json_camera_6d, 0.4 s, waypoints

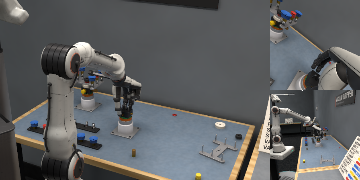R -52 84 1767, 1 92 40, 43 -36 83, 61, tips 21 25 177, 34 107 179, 9 106 178, -14 58 84, -30 58 75. Camera 917, 1 -91 -41
{"arm": {"position": [-0.052, 0.084, 1.767], "rotation": [-0.904, -0.160, 0.396, 0.427, -0.365, 0.828], "gripper": 0.061, "thumb": [0.021, 0.025, 0.177], "index": [0.034, 0.107, 0.179], "middle": [0.009, 0.106, 0.178], "ring": [-0.014, 0.058, 0.084], "little": [-0.030, 0.058, 0.075]}}

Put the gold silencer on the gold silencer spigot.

{"arm": {"position": [-0.053, 0.084, 1.768], "rotation": [-0.904, -0.159, 0.396, 0.426, -0.365, 0.828], "gripper": 0.075, "thumb": [0.021, 0.019, 0.177], "index": [0.034, 0.114, 0.178], "middle": [0.009, 0.114, 0.178], "ring": [-0.014, 0.057, 0.093], "little": [-0.030, 0.055, 0.084]}}
